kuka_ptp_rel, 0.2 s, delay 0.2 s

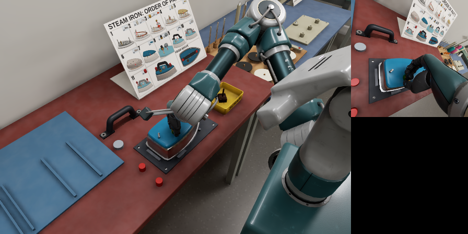R joints 123 41 -110 136 -97 101 -46, 406 -130 100, 0 0 -100, 71 -71 0, 16, tips 15 30 124, 24 61 125, 6 61 125, -10 43 56, -22 42 51. Torso joints 553. Base. Camera 113 308 707, 38 -57 -72, -83 -56 0

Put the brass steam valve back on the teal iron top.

PTP_REL {A1 -0.30, A2 -0.21, A3 -0.13, A4 0.09, A5 -0.26, A6 -0.07, A7 0.38}
GRIP(0.4)
